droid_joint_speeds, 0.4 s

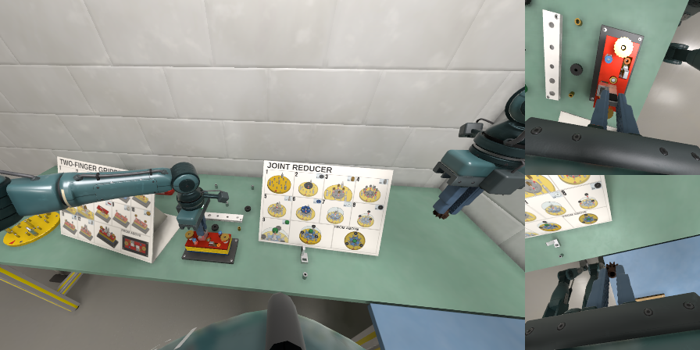R joints 105 73 -89 112 -80 103 -140, 391 -349 327, -1 -1 -100, 0 -100 1, 13. L joints 81 52 -98 107 80 -78 -33, 428 229 122, -1 1 -100, -100 0 1, 13. Torso joints 460. Base. Head 5 38. Camera 115 8 600, 78 7 -62, 9 -100 0

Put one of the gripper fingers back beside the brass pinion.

[0.00, -0.01, 0.00, -0.01, 0.00, 0.00, 0.00, 1.00, -0.04, -0.01, -0.01, -0.03, -0.03, 0.03, -0.01, 1.00, 0.000, 0.000, 0.000, 0.000, 0.00, 0.00]
